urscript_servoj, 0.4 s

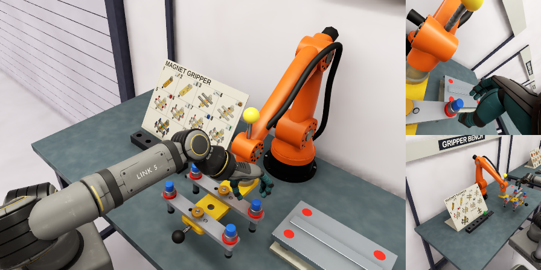R joints -77 -53 -77 108 -86 51 48, 490 -236 230, 18 -10 -98, 88 -43 20, 40, tips 13 13 105, 17 66 106, 3 66 105. Torso joints 555. Base. Camera 105 -602 782, 45 67 -60, 83 -55 1
servoj([-1.3453, -0.9309, -1.3516, 1.8934, -1.4980, 0.8964, 0.8304])
rq_move(127)
set_thumb([0.013, 0.013, 0.105])
set_index([0.017, 0.066, 0.106])
set_middle([0.003, 0.066, 0.105])
set_torso([0.555])
set_base([0.000, 0.000, 0.0000])

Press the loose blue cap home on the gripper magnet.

servoj([-1.4143, -0.9506, -1.3321, 1.7279, -1.2601, 1.1205, 0.5760])
rq_move(128)
set_thumb([0.013, 0.012, 0.105])
